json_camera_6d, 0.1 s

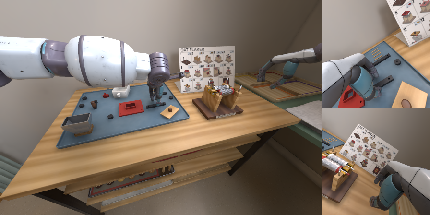R 530 -129 537, -6 71 70, -22 -69 69, 45, tips 22 25 153, 29 90 155, 6 91 154. L -28 -41 618, 0 78 63, 31 60 -74, 34, tips 21 -31 153, 29 -85 155, 6 -85 154. Camera 400, 0 -78 -62
{"right": {"position": [0.530, -0.129, 0.537], "rotation": [-0.975, 0.110, -0.195, -0.216, -0.691, 0.689], "gripper": 0.045, "thumb": [0.022, 0.025, 0.153], "index": [0.029, 0.090, 0.155], "middle": [0.006, 0.091, 0.154]}, "left": {"position": [-0.028, -0.041, 0.618], "rotation": [0.950, -0.195, 0.244, 0.312, 0.600, -0.736], "gripper": 0.034, "thumb": [0.021, -0.031, 0.153], "index": [0.029, -0.085, 0.155], "middle": [0.006, -0.085, 0.154]}}

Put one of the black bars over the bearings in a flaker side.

{"right": {"position": [0.530, -0.128, 0.537], "rotation": [-0.975, 0.110, -0.195, -0.216, -0.691, 0.689], "gripper": 0.045, "thumb": [0.022, 0.024, 0.153], "index": [0.029, 0.090, 0.155], "middle": [0.006, 0.091, 0.154]}, "left": {"position": [-0.029, -0.034, 0.624], "rotation": [0.950, -0.195, 0.243, 0.312, 0.605, -0.733], "gripper": 0.034, "thumb": [0.021, -0.030, 0.153], "index": [0.030, -0.085, 0.155], "middle": [0.006, -0.085, 0.154]}}
